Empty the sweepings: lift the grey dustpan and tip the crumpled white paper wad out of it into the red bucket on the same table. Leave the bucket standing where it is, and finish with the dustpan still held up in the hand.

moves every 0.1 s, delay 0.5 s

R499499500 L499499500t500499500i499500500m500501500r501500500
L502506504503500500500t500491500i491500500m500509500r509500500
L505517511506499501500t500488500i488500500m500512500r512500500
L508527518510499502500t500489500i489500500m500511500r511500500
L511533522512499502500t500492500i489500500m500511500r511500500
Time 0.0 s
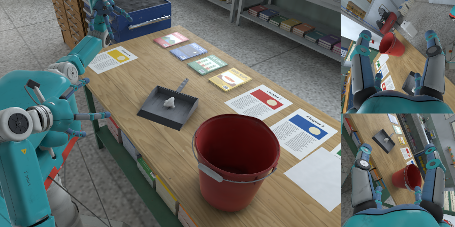C541 R443623396543545578589492456126t500427623i572500623m500572623r428500623e430657312 L445613505541542419410505457126t500573623i573500623m500427623r427500623e415658572

L512536523513499502500t500494500i489500500m500511500r511500500
L512538523514498502500t500495500i489500500m500511500r511500500e492518502
L512538524514498502500t500495500i489500500m500511500r511500500e479515506
L511538524513499502500t500494500i489500500m500511500r511500500e470511508
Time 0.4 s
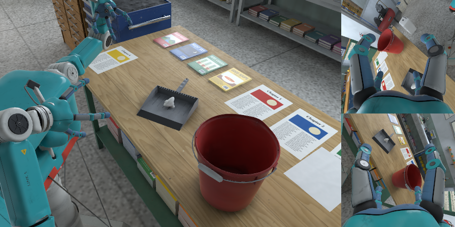C541 R443623396543545578589492456126t500427623i572500623m500572623r428500623e430658312 L447618508541547422410506456112t500563623i563500624m500437624r437500624e416661572

L511538524513499502500t500492500i489500500m500511500r511500500e466506508
L511538524514498502500t500491500i489500500m500511500r511500500e466502507
L511537523513498501500t500491500i495500500m500505500r505500500e469499505
L511538522513499501500t500491500i495500500m500505500r505500500e475501503
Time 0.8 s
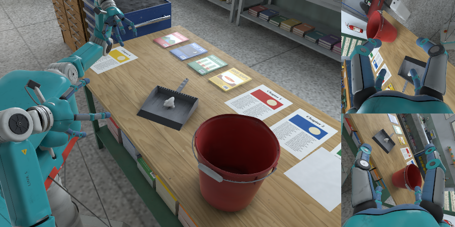C541 R443623396543545578589492456126t500427623i572500623m500572623r428500623e430658312 L452635518541563434411512456092t500555624i550500623m500450623r450500623e415669572

L512539522513499502500t500499499i496500499m500504499r504500499e480503502
L511539522513498502500t500490498i481500495m500519495r518500495e482500501
L511540521513498502500t500495500i499500500m500501500r501500500e483501501
L510540520513498502500
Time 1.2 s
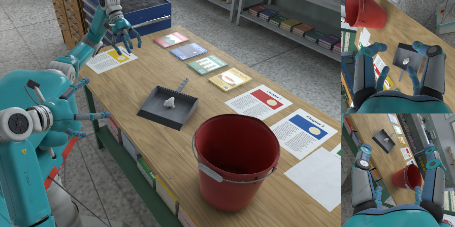C541 R443623396543545578589492456126t500427623i572500623m500572623r428500623e430658312 L458653529540575448411518458070t500545624i538500624m500462624r462500624e401672575

L510540519513499501500t500499501
L510541518514499501500
L509542517514498502500
L508542516513498502500
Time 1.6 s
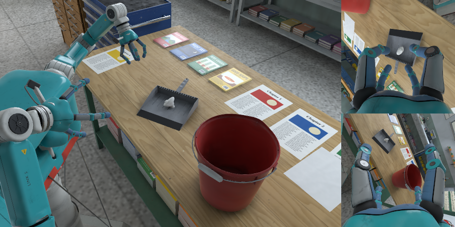C541 R443623396543545578589492455126t500427623i572500623m500572623r428500623e430658312 L463670539539585464411523460051t500537622i527500622m500473622r472500621e392673576

L507542514513499501500
L506542512514499501500
L505538509512498502500
L504531507510498501500
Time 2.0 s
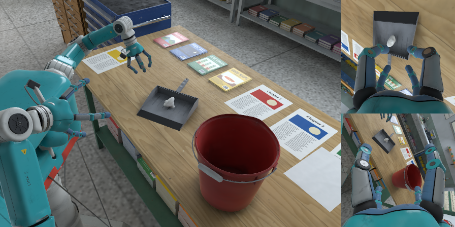C541 R443623396543545578589492455126t500427623i572500623m500572623r428500623e430658312 L468689547537591483411529464055t500534623i534500623m500466623r466500623e387675576

L502520504507499500500
L500508502503500500500
hold
hold
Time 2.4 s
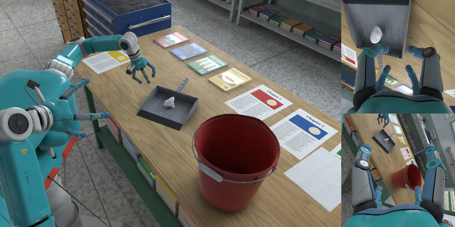C541 R443623396543545578589492455126t500427623i572500623m500572623r428500623e430658312 L471708554535594502411533468055t500534623i534500623m500466623r466500623e386677575

hold
hold
hold
L499496499
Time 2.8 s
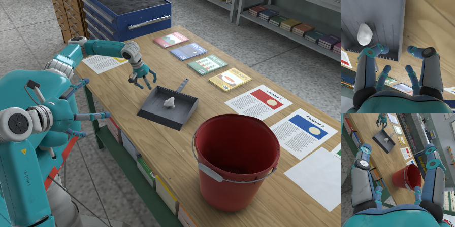C541 R443623396543545578589492455126t500427623i572500623m500572623r428500623e430658312 L472716556534594510411535470055t500534623i534500623m500466623r466500623e386676576

hold
hold
L500500501t500499500i499500500m500501500r501500500
L504507502t500494500i495500500m500505500r505500500e502495501
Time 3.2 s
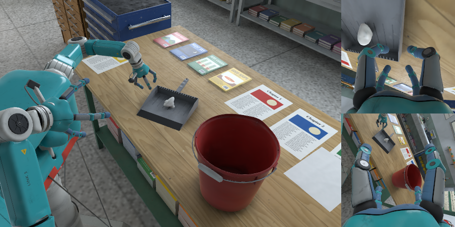C541 R443623396543545578589492455126t500427623i572500623m500572623r428500623e430658312 L472716555534594510411535469055t500534623i534500623m500466623r466500623e386676576

L508515502e506499500
L507522502t500494500i495500500m500505500r505500500e506504499
L504526501t500491500i491500500m500509500r509500500
L501526500t500495499i494500499m500506499r506500499
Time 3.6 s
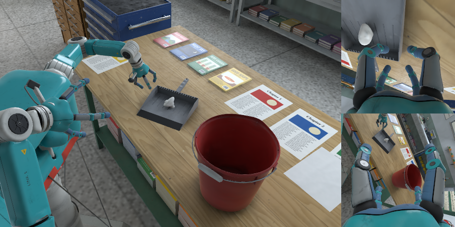C541 R443623396543545578589492455126t500427623i572500623m500572623r428500623e430658312 L471715555534594510411535469055t500534623i534500623m500466623r466500623e386676576

L501522500500501500500t500486494i479500491m500521491r521500491
L500517500t500495500i495500500m500505500r505500500
L499512500i499500502m500501502r501500502
L499506500t500502502i503500503m500497503r497500503
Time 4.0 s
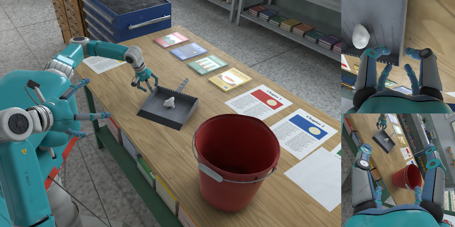C541 R443623396543545578589492455126t500427623i572500623m500572623r428500623e430658312 L474723556533594510411535469043t500527623i529500623m500471623r471500623e388676576

Lt500489494i484500492m500516492r516500492
Lt500500501i499500500m500501500r501500500
Lt500495498i492500497m500508497r508500497
Lt500489494i485500491m500516491r515500491
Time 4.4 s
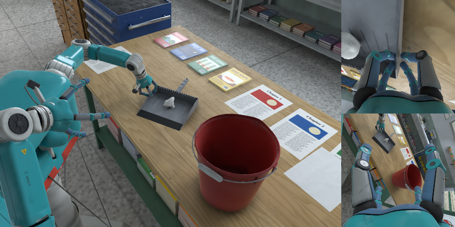C541 R443623396543545578589492455126t500427623i572500623m500572623r428500623e430658312 L475733556533594510411534470020t500517621i516500621m500484621r484500621e388679575

Lt500478486i472500479m500528479r528500479
Lt500486491i479500485m500522484r522500484
Lt500487491i478500484m500523483r524500482
hold
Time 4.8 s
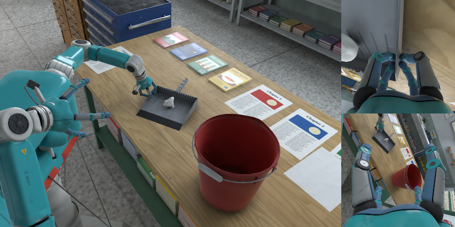C541 R443623396543545578589492455126t500427623i572500623m500572623r428500623e430658312 L475734556533594510411535470012t500513621i512500620m500488620r488500620e388680575

hold
R499496500 L500496500
R499492500e494490493 L500491500e500487501
R499486500e490480489 L500485500e500475502
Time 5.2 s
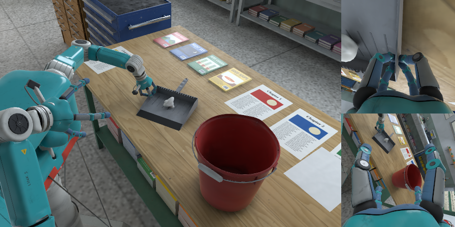C541 R443623396543545578589492455126t500427623i572500623m500572623r428500623e430658312 L474734556533594510411534470004t500508619i508500619m500491619r491500619e388680575

R498479500e489474489 L499478500t500484489i475499479m500526478r527499478e500468502
R498475500e490471491 L499473500499500499500t500482486i472499474m500529473r530499473e499466502
R499470500e491467493 L499469500499500498500t500479484i469499470m500532469r532499469e499464502
R499473500e493471495 L499472500r532499469e499471501
R499476500e495475496 L499475499t500480484i470499471r532499469e500475501
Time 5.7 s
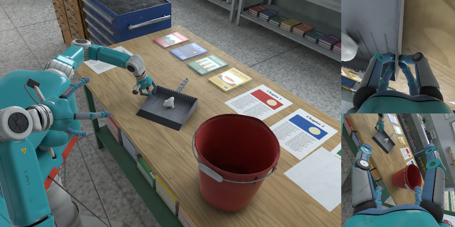C541 R444622396543545578589492455126t500427623i572500623m500572623r428500623e429656311 L475733556532594510411534470004t500508619i508500619m500491619r491500619e389677575

R499481500e496481497 L500480500i470499471r531499469e500479500
R499480500e496479497 L500479500499500499500e500477500
R499478500e495476496 L500477500e500475500
R499476500e495474496 L499475500e500473500
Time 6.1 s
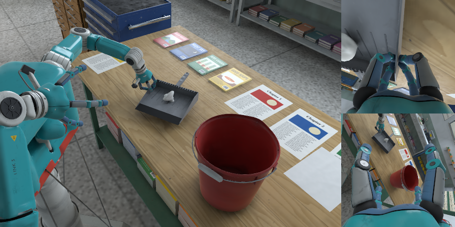C541 R443612396543545578589492455126t500427623i572500623m500572623r428500623e425643307 L475723556533594510411534470003t500508619i508500619m500491619r491500619e389662576

R499476500e495475496 L498475500e500474500
R500477500e495476496 L499476500e500475500
R499478500e496477497 L500477499e501476500
R499478500e496476497 L500477500t500481485i470499471r531499469e501476500
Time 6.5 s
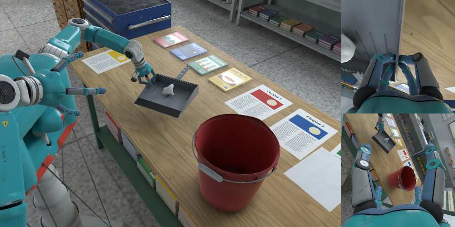C541 R443603396543545578589492455126t500427623i572500623m500572623r428500623e423633306 L475714556533594510411535470003t500508619i508500619m500491619r492500619e390652576

R499480500e494477495 L499479500i470499471r531499469e501476500
R499485500e494482495 L499485500i470499471m499532469r531499469e501480500
Re495490496 L499492500i470499471m499532469r532499469e501489500
Li470498471r532499469e501497500
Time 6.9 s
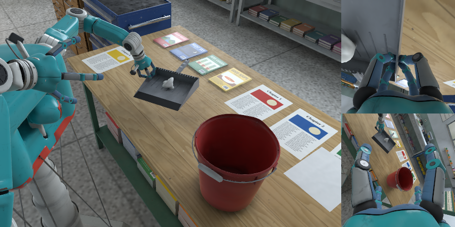C541 R443593396543545578589492455126t500427623i572500623m500572623r428500623e420622304 L475704556533594510411535470003t500508619i507500619m500491619r492500619e390640576

Li470498471m499532469r532498469
Li470498471r532498469
Lt500481486i470498471r532498469
Li470498471m499532468r532498469
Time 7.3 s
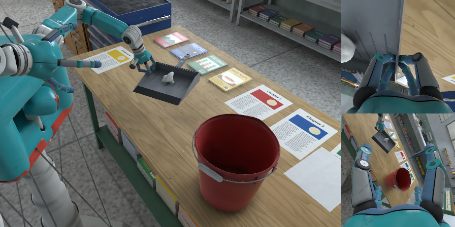C541 R443586396543545578589492455126t500427623i572500623m500572623r428500623e418613302 L475697556533594510411535470003t500508619i507500619m500491619r492500619e391629577

Li470498471m499532468r532498469e497513500
Li470498471m499532468r532498469e494527499
L500497499i470498471m499532468r532498469e491544496
Li470498471m499532468r532498469e489558494
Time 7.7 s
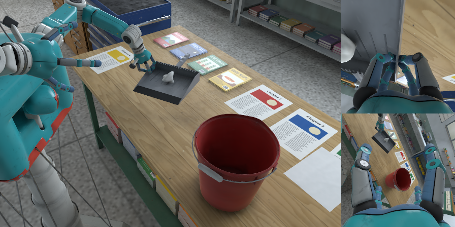C541 R443586396543545578589492455126t500427623i572500623m500572623r428500623e418612302 L475697556533594510411535470003t500508619i507500619m500491619r492500619e391628577

Li470498471m499532468r532498469e494548491
Li470498471m499531469r532498469e496544490
L501489497i470498471m499532468r532498468e498542490
L504478495i470498471m499532468r532498468
L507469492499500500500i470498471m499532468r532498468
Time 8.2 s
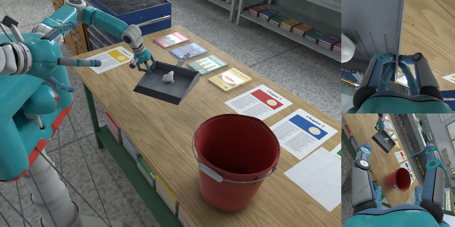C541 R443586396543544578589492455126t500427623i572500623m500572623r428500623e418612302 L475696556533594510411535470003t500508619i507500619m500492619r492500619e389635576

L510461489i470498471m499532468r532498468
L514458483500500501500t500482486i470498471m499532468r532498468
L519458479500500502500i470497471m499532467r532498468
L523460476500500502500i470497471m499532468r532498468e542475495
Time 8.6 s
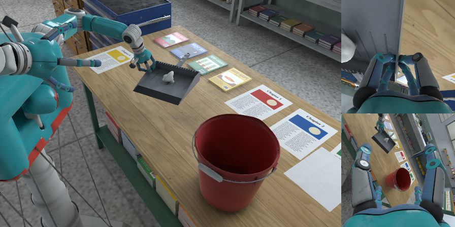C541 R443586396543544578589492455126t500427623i572500623m500572623r428500623e418612302 L475695556533594510411535470003t500508619i508500619m500491619r492500619e388645574

L524465473500500502500i470497471m499532468r532498468e542472492
R499498499 L524469472500500501500t500482487i470497471m499532467r532498468e541471489
L525472473500500500500i470497471m499532467r532497468e539486487
L527475471i470497471m499532467r532497468
